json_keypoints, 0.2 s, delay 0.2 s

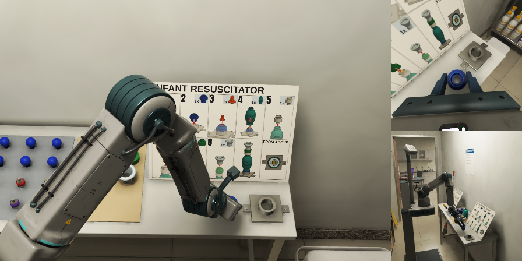R 405 -438 76, 44 -41 -80, -67 -75 1, 46. Camera -250 -291 1188, 63 -4 -77, -2 -100 4
{"arm": {"points": [351.4, -389.1, 171.5, 426.8, -413.4, 75.5, 382.8, -462.5, 76.1]}}

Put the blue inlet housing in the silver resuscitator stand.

{"arm": {"points": [360.3, -444.2, 176.8, 424.3, -488.9, 81.3, 377.9, -520.8, 81.8]}}
